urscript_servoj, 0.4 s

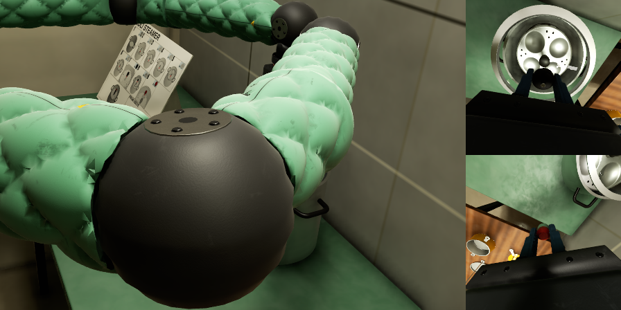R joints 116 66 -114 116 -81 86 99, 680 -390 1068, 0 0 -100, 78 62 0, 24. L joints 88 11 -83 87 -93 96 -104, 776 -173 1038, 0 0 -100, 0 -100 0, 39. Torso joints 667. Base. Camera 190 -975 1485, 46 76 -46, 87 -48 7
servoj([2.0279, 1.1563, -1.9850, 2.0190, -1.4136, 1.4970, 1.7217]) # right
rq_move(200) # right
servoj([1.5299, 0.1842, -1.4459, 1.5158, -1.6238, 1.6788, -1.8113]) # left
rq_move(165) # left
set_torso([0.667])
set_base([0.000, 0.000, 0.0000])

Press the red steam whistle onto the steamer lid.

servoj([2.0278, 1.1570, -1.9851, 2.0187, -1.4136, 1.4967, 1.7207]) # right
rq_move(254) # right
servoj([1.5115, 0.1796, -1.4611, 1.5108, -1.6416, 1.6583, -1.8134]) # left
rq_move(255) # left
set_base([0.000, 0.000, -0.0003])
